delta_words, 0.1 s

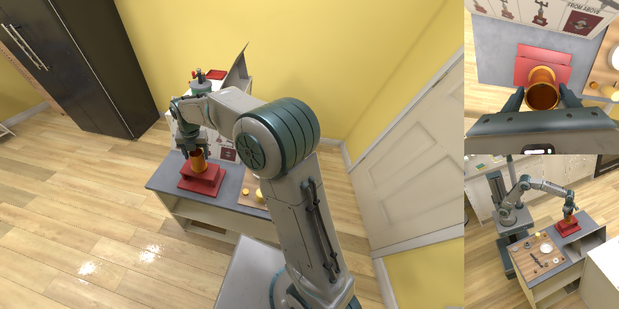R -149 485 431, 0 100 0, 100 0 0, 71. Camera 1465, 0 74 67, 100 0 0

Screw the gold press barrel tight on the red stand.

R up 1 away 1 ccw 29
